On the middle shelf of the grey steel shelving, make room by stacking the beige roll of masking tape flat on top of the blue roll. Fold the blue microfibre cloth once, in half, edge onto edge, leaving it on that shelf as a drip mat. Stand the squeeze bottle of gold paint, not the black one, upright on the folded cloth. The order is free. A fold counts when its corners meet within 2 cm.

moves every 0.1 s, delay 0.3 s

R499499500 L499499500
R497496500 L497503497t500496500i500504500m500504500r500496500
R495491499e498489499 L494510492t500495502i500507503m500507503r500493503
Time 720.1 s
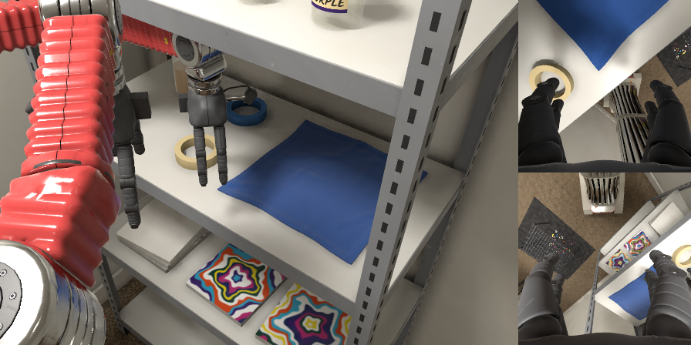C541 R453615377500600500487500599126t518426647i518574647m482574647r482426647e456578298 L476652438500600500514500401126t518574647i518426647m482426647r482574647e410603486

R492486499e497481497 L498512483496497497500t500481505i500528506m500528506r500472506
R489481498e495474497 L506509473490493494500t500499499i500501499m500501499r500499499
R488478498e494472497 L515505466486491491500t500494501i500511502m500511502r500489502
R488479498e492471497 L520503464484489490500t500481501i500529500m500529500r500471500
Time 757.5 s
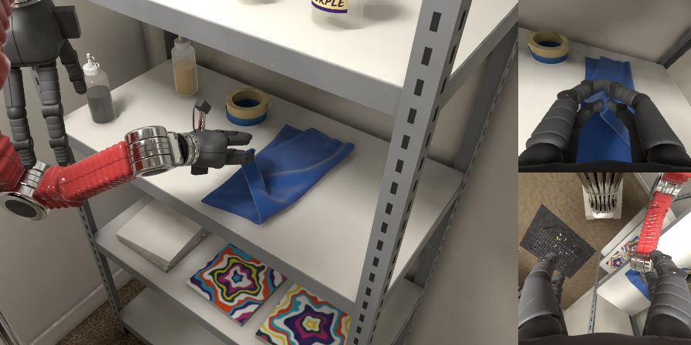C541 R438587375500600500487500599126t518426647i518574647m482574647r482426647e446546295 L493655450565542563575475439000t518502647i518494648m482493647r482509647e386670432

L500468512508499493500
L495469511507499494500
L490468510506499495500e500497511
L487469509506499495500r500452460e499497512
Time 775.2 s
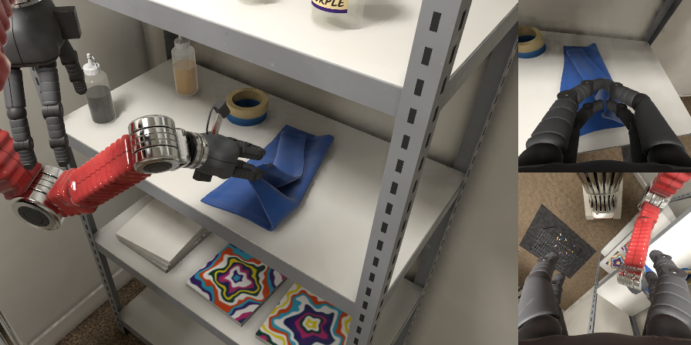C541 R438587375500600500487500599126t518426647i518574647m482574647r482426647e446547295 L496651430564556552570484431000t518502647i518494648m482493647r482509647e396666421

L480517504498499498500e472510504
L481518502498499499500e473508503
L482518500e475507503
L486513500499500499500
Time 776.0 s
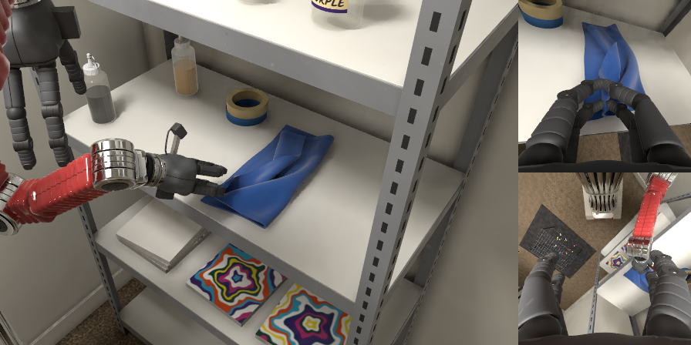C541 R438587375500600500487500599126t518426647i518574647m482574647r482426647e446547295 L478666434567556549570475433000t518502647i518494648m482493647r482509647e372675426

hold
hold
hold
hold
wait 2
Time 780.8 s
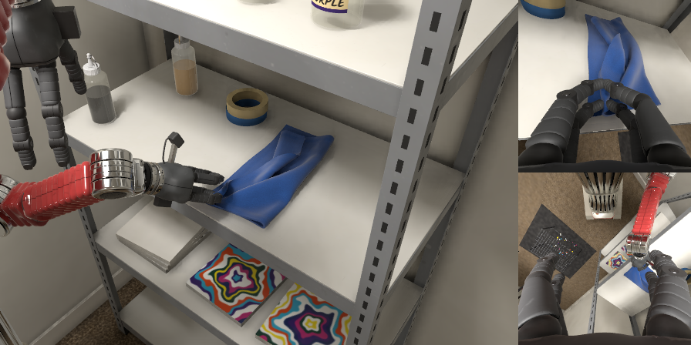C541 R438587375500600500487500599126t518426647i518574647m482574647r482426647e446547295 L477671435566557549571474434000t518503647i518494648m482493647r482509647e368676426

Lm500496500r500504500
hold
Lm500501500r500498500
Lm500501500
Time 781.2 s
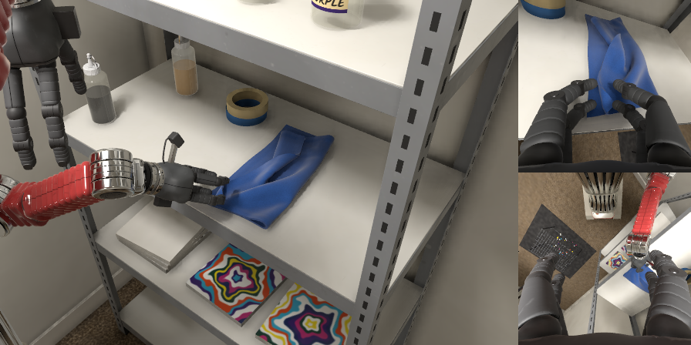C541 R438587375500600500487500599126t518426647i518574647m482574647r482426647e446547295 L477671435566557549571474434023t518520647i518481647m482479647r482522646e368676426

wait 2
L498498501502500503500
L496498503505500507500
L495498504508501510500
L494498505509501513500e514497506
L493499506509500513500e513497506
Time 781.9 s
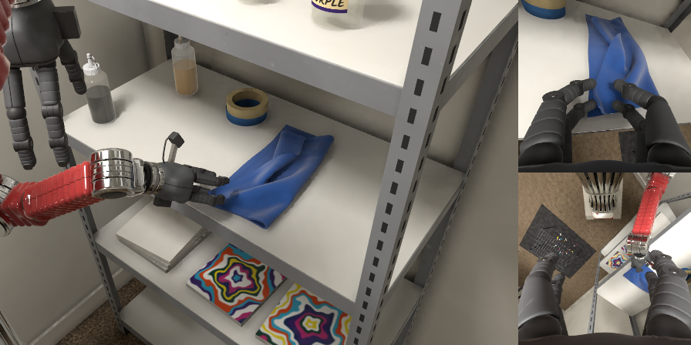C541 R438587375500600500487500599126t518426647i518574647m482574647r482426647e446547295 L477671435565557550571476434024t518520647i518480647m482480646r482520646e369676426

L492500508508500511500e507497505
L490500508505500508500e501499506
L490498509503500505500t500502500i500498500m500498500r500502500
L496488508502499503500t500505500i500495500m500495500r500505500
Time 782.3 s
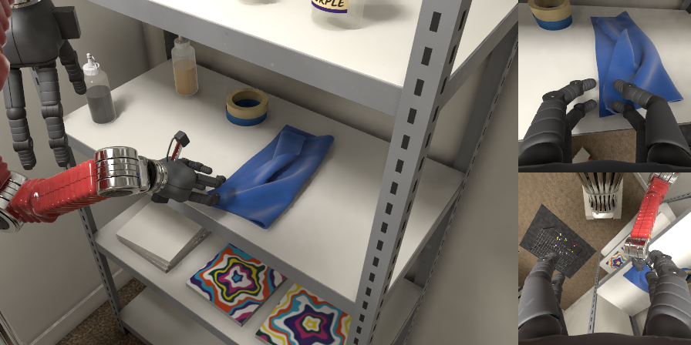C541 R438587375500600500487500599126t518426647i518574647m482574647r482426647e446547295 L474671437555561557573498431024t518520647i518480647m482480646r482520646e374675428

L506478509500498501500
L523476514497495501500
L537480520496492501500e545483498
L542482524496492501500e548478501
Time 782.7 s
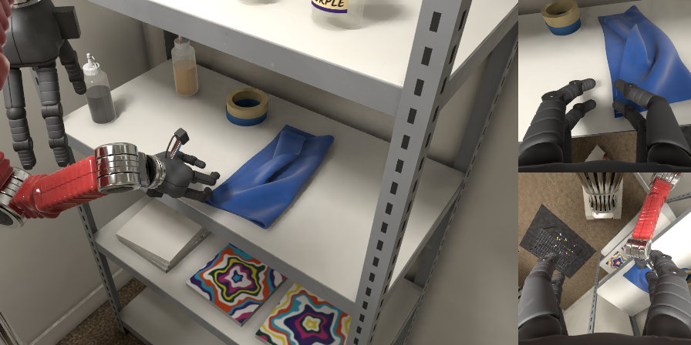C541 R438587375500600500487500599126t518426647i518574647m482574647r482426647e446547295 L470671441550562560572508432026t518521647i518479647m482479646r482521646e375674430

L542483525495492500500e545476501
L540486525495492500500e541475501
L538490526496493500500e536474503
L536494527496494500500e532474505
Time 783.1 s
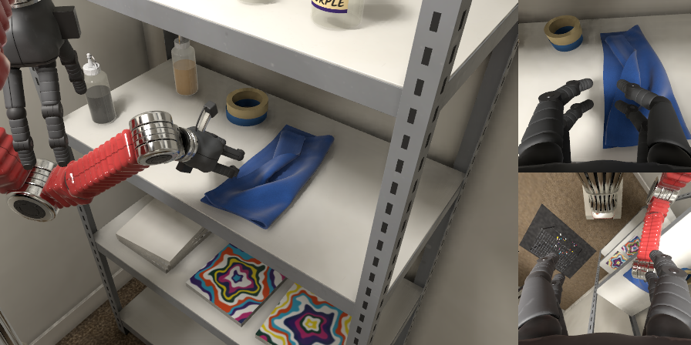C541 R438587375500600500487500599126t518426647i518574647m482574647r482426647e446546295 L485661450542566562579507439034t518525647i518475647m482475647r482525646e393667429

L534497529496493500500e529473506
L531502529496493500500e526474507
L530504531496494499500e524473509
L529507531496495500500e523471510
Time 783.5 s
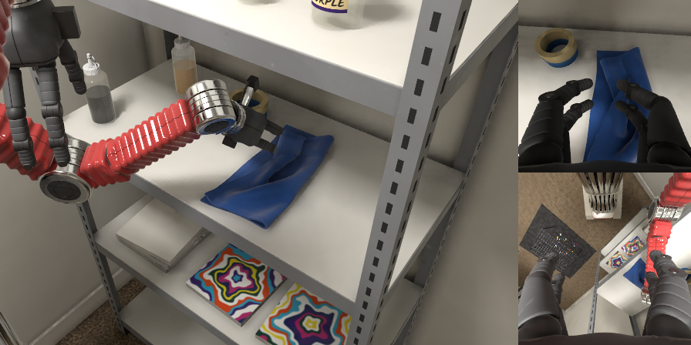C541 R438587375500600500487500599126t518426647i518574647m482574647r482426647e446546295 L502657461534571562586503448034t518525647i518475647m482475647r482525646e410655430

L527507530497495500500e522467510
L522506525498495499500
L515504518498497499500
L507502510
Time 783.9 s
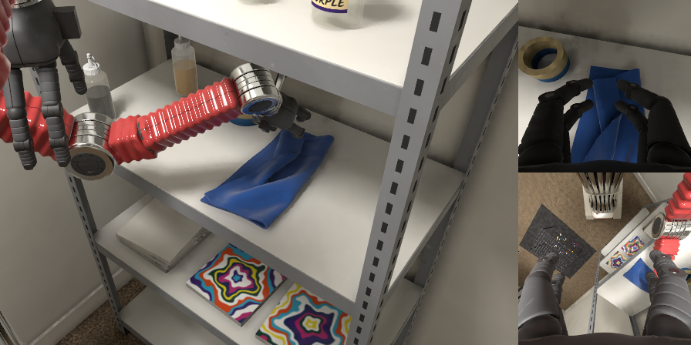C541 R438587375500600500487500599126t518426647i518574647m482574647r482426647e446547295 L515660474528575560590501457034t518525647i518475647m482475647r482525646e422642434

hold
hold
hold
L501508499500497499500
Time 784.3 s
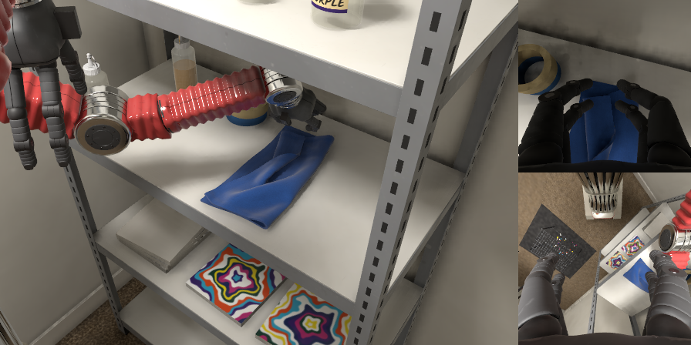C541 R438587375500600500487500599126t518426647i518574647m482574647r482426647e446546295 L523662483524577559592500462034t518525647i518475647m482475647r482525646e428631437

L502518498499496498500
L502519498499497498500
L500516499
L499507500
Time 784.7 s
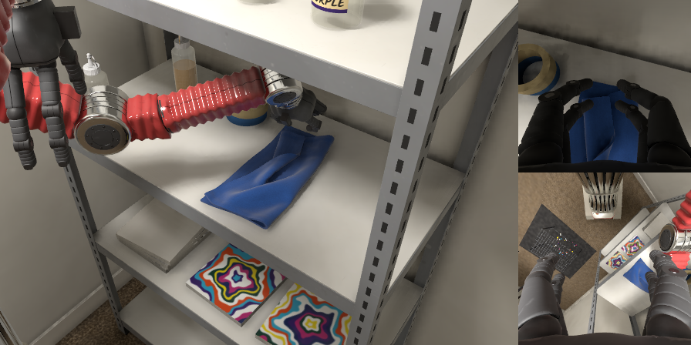C541 R438587375500600500487500599126t518426647i518574647m482574647r482426647e446546295 L523664483524577560593499463034t518525647i518475647m482475647r482525646e428631436

hold
hold
hold
hold
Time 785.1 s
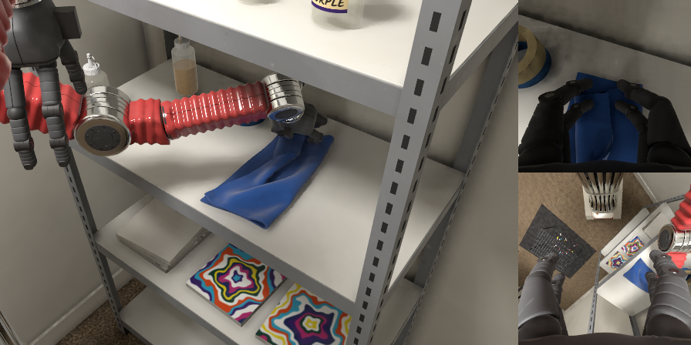C541 R438587375500600500487500599126t518426647i518574647m482574647r482426647e446546295 L524671482524577560594498466034t518525647i518475647m482475647r482525646e429631435

L499500500
L499501500
L499501500
L499501500
L499501500
L499501500
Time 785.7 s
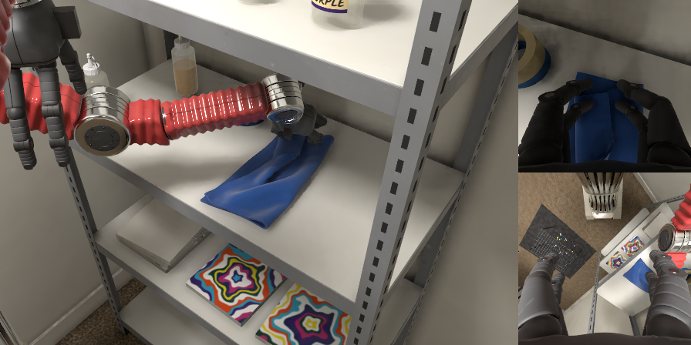C541 R438587375500600500487500599126t518426647i518574647m482574647r482426647e446546295 L524671482524577560594498466034t518525647i518475647m482475646r482525646e428631435

L499502500
hold
L499501500
hold
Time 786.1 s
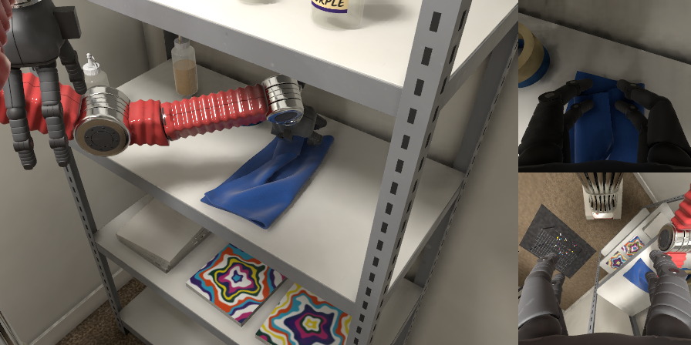C541 R438587375500600500487500599126t518426647i518574647m482574647r482426647e446546295 L524672482524577560594498466034t518525647i518475647m482475646r482525646e428631435

hold
Lm500499501
hold
Lt500498500i500502500m500501501r500499500
L498501500i500504499m500503500r500497500
L497501501t500490497i500515495m500514496r500486496
L496501501t500498500i500503500m500503500r500498500
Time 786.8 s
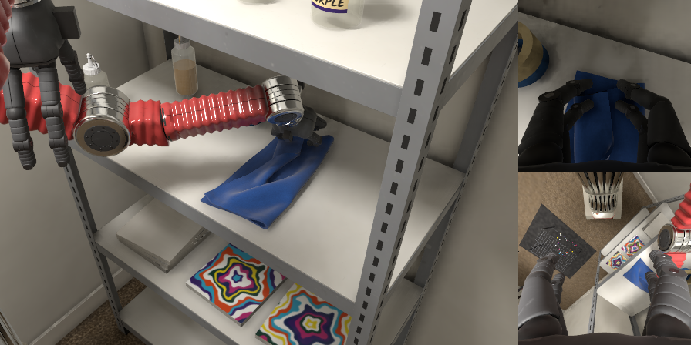C541 R438587375500600500487500599126t518426647i518574647m482574647r482426647e446546295 L524673482524577560594498466034t518525647i518475647m482475646r482525646e428631435

L496501501t500497501i500502501m500503501r500498501
L496500501t500499501i500499502m500501502r500499502
L495500501t500493498i500510497m500509498r500489497
L495500502t500499500i500500501m500498501r500499500
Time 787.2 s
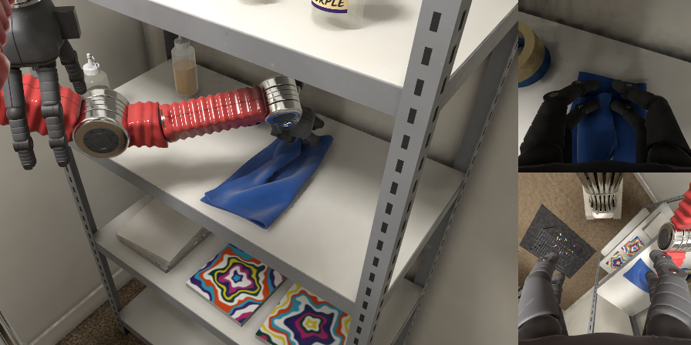C541 R438587375500600500487500599126t518426647i518574647m482574647r482426647e446546295 L523673482524577560594498466020t518519646i518483645m482483645r482518645e428633436

L496500502t500498501i500501501m500500502r500499501
L496500501t500498502i500501502m500501502r500498502
L496500501t500496500i500504500m500502501r500496500
L495501501t500494500i500505500m500503501r500494500
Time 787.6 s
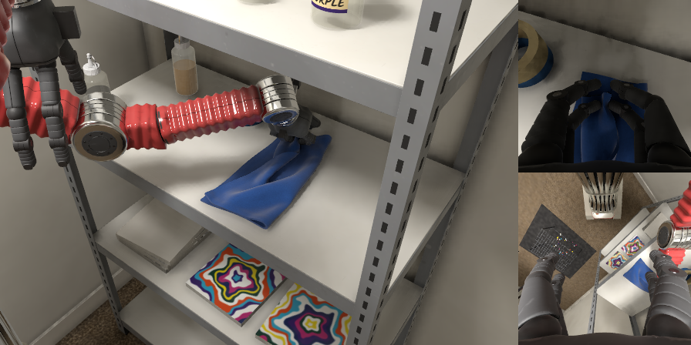C541 R438587375500600500487500599126t518426647i518574647m482574647r482426647e446546295 L521673483524577560594498466012t518515645i518487645m482488645r482514645e426635436

L495501501t500494500i500505500m500504501r500493500
L497500501t500495500i500505500r500493499
Lt500494500i500505500m500505500r500492499
Lt500495500i500505500m500506500r500496499
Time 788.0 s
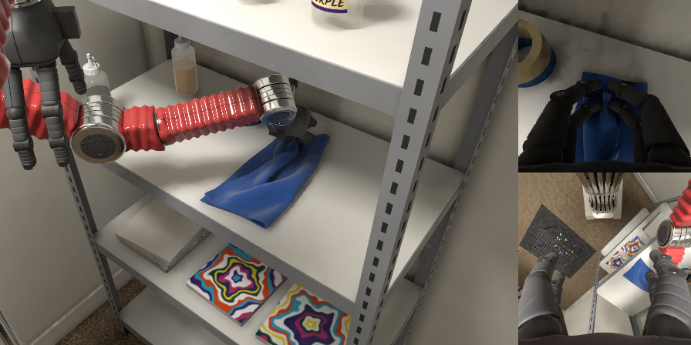C541 R438587375500600500487500599126t518426647i518574647m482574647r482426647e446546295 L520673483524577560594497466008t518512647i518488647m482490646r482514647e425636436

L499502501t500494499i500506499m500506499r500496498
Lt500494499i500507499m500501499
Lt500492496i500511495m500511495r500485494
Lt500482490i500527485m500526486r500470485
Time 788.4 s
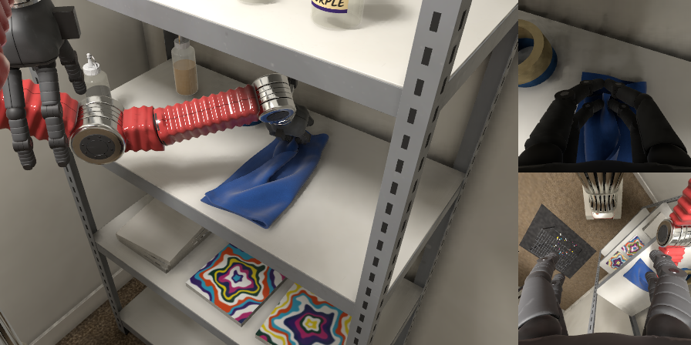C541 R438587375500600500487500599126t518426647i518574647m482574647r482426647e446546295 L520673483524577560594497466000t518505648i518492648m482492648r482513649e425637436

Lt500471480i500541469m500541471r500456470
Lt500465473i500548458m500547460r500450459
Lm500547460r500450459
hold
Lt501467475
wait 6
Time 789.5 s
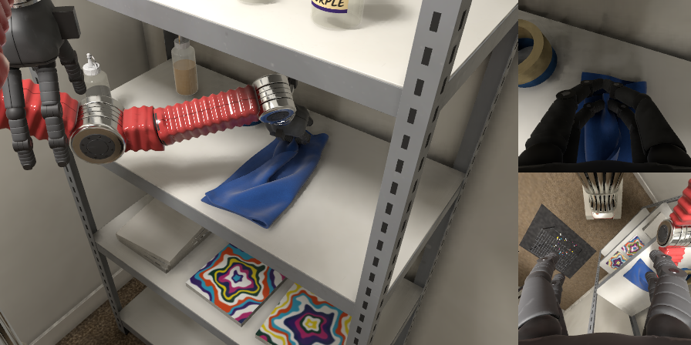C541 R438587375500600500487500599126t518426647i518574647m482574647r482426647e446546295 L520673483524577560594498466000t518502646i518493647m482495646r482511647e425637436

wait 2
L499494499502501499500
L500488498503502498500
L501480496504503496500
L501472494505504496500
L503468491506505496500
L506468489507506495500
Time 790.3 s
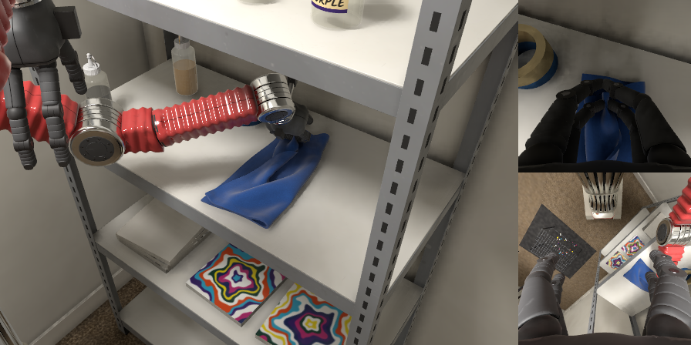C541 R438587375500600500487500599126t518426647i518574647m482574647r482426647e446546295 L520671483526575561593497464000t518502646i518493647m482495646r482511647e424638436

L509468486507506495500
L511469484507506495500
L514471483506505496500
L515476483506504496500
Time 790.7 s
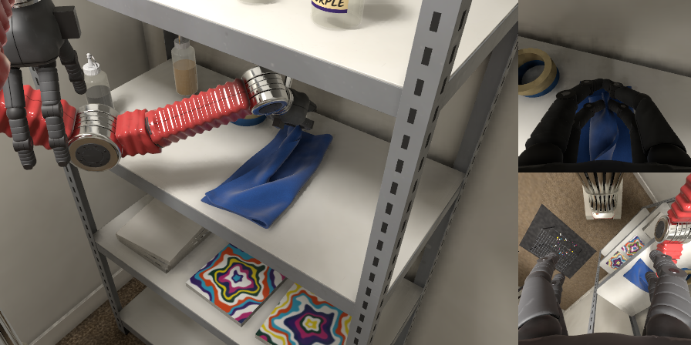C541 R438587375500600500487500599126t518426647i518574647m482574647r482426647e446546295 L522658480535568565590494457000t518502646i518493647m482495646r482511648e423641435

L513482485505504497500
L509488489503503498500
L504493495
L500497499
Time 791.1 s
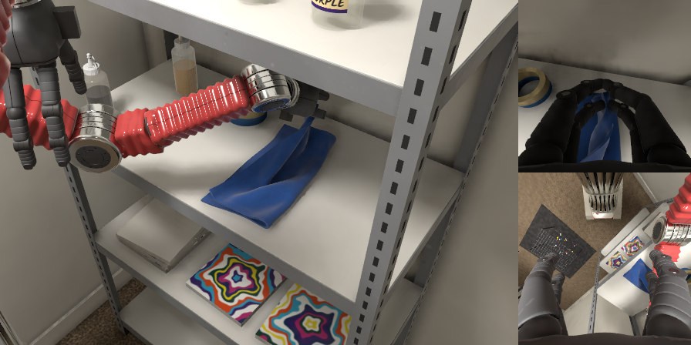C541 R438587375500600500487500599126t518426647i518574647m482574647r482426647e446546295 L529646472545558568586493449000t518502646i518493647m482495646r482511648e425638432

hold
hold
hold
hold
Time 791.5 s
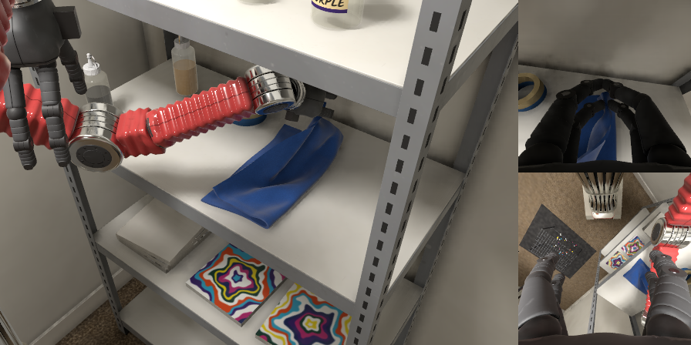C541 R438587375500600500487500599126t518426647i518574647m482574647r482426647e446546295 L531643470547556568585493447000t518502646i518493647m482495646r482511648e426637431

hold
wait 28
L496503506499501499500
L493508513498502498500e490511512
L489514522496502497500e485516517
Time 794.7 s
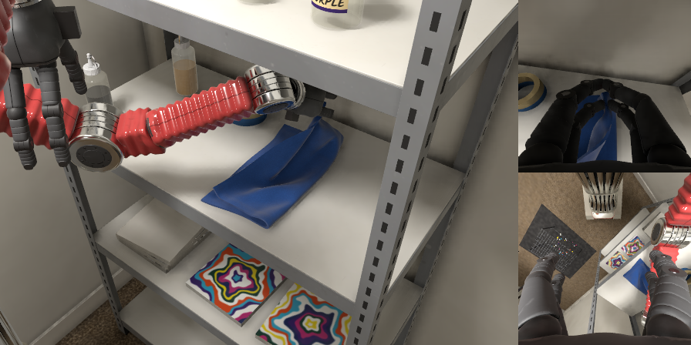C541 R438587375500600500487500599126t518426647i518574647m482574647r482426647e446546295 L531643470547556568585493447000t518502646i518493647m482495646r482511648e426637431

L487516526494503496500e483518517
L485519527494503497500e481519517
L485520526495502497500
L487521524495502497500
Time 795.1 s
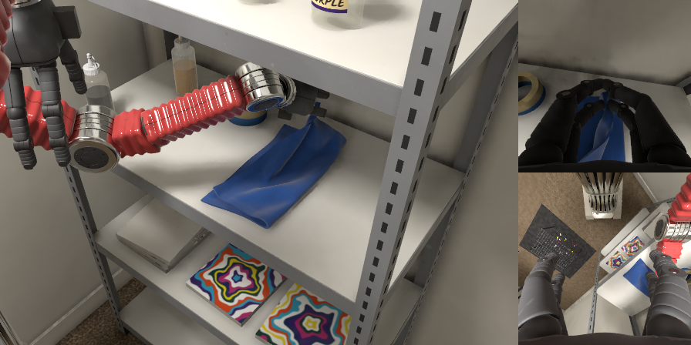C541 R438587375500600500487500599126t518426647i518574647m482574647r482426647e446546295 L528648477551557564583488446000t518502646i518493647m482495646r482511648e422641435

L488521522496503497500m500545461
L488521520496502498500
L488521518496502498500
L490516514497502498500
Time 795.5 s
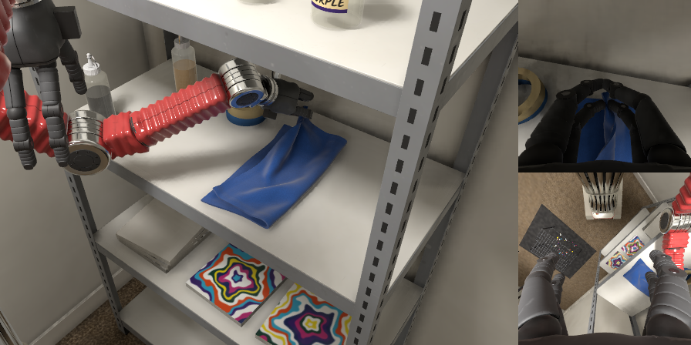C541 R438587375500600500487500599126t518426647i518574647m482574647r482426647e446546295 L523658487556560557580479444000t518502646i518493647m482495646r482511648e414649442

L492512510498501498500
L496505505
hold
hold
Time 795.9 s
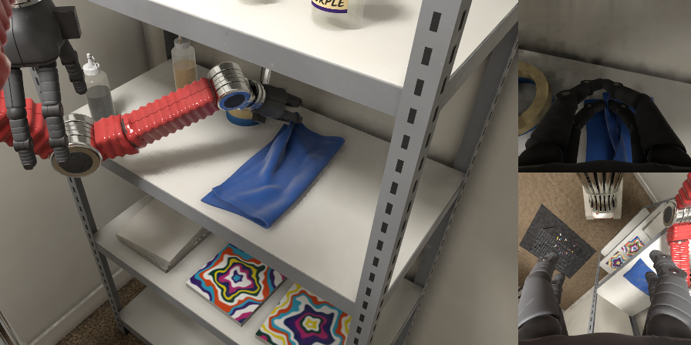C541 R438587375500600500487500599126t518426647i518574647m482574647r482426647e446546295 L518667494559561553578474443000t518502646i518493647m482495646r482511648e407653446

hold
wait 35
L498505499
L497511498e495504501
L497509498
